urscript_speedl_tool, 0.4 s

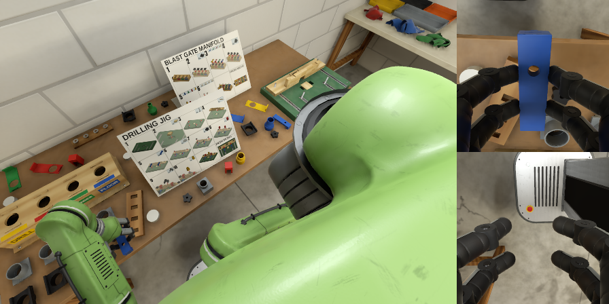R -8 685 36, 0 100 0, 61 0 -79, 36, tips 19 -26 147, 18 26 147, -18 26 147, -18 -26 147. L -348 699 85, 0 100 0, -79 0 -61, 20, tips 18 18 146, 18 -18 146, -18 -18 146, -18 19 146. Base. Camera 815, 0 86 50, 100 0 0

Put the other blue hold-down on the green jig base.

speedl(in_tool([0.001, 0.000, 0.000, 0.00, 0.00, 0.00]), a=5) # right
rq_move(181) # right
set_thumb([0.000, 0.000, 0.000]) # right
set_index([0.000, 0.000, 0.000]) # right
set_middle([0.000, 0.000, 0.000]) # right
set_ring([0.000, 0.000, 0.000]) # right
speedl(in_tool([0.000, 0.000, 0.000, 0.00, 0.00, 0.00]), a=5) # left
rq_move(244) # left
set_thumb([0.000, 0.000, 0.000]) # left
set_index([0.000, 0.000, 0.000]) # left
set_middle([0.000, 0.000, 0.000]) # left
set_ring([0.000, 0.000, 0.000]) # left
set_base([0.020, -0.245, 0.000])
